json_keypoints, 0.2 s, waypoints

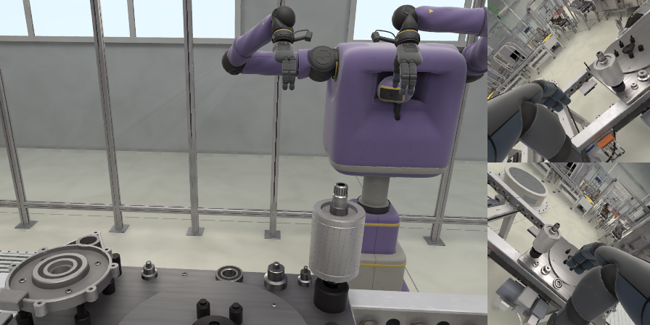R 345 -388 1358, 0 0 -100, 100 0 0, 83, tips 17 -11 104, 26 92 107, 7 92 107. L 406 -83 1361, 0 0 -100, -100 0 0, 83, tips 17 11 104, 26 -92 107, 7 -92 107. Camera 1540 -441 1532, -94 -6 -34, -6 100 1
{"right": {"points": [345.3, -387.8, 1478.0, 293.9, -387.5, 1358.1, 396.5, -387.7, 1358.0], "thumb": [16.7, -10.7, 104.2], "index": [26.3, 91.7, 106.6], "middle": [7.2, 91.7, 106.6]}, "left": {"points": [406.0, -82.9, 1480.8, 354.4, -82.9, 1360.9, 457.0, -82.9, 1360.6], "thumb": [16.7, 10.8, 104.2], "index": [26.3, -91.8, 106.6], "middle": [7.2, -91.8, 106.6]}}

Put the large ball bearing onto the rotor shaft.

{"right": {"points": [345.4, -387.6, 1452.6, 294.0, -387.4, 1332.6, 396.6, -387.5, 1332.5]}, "left": {"points": [406.7, -83.1, 1456.4, 355.2, -83.1, 1336.5, 457.8, -83.0, 1336.4]}}
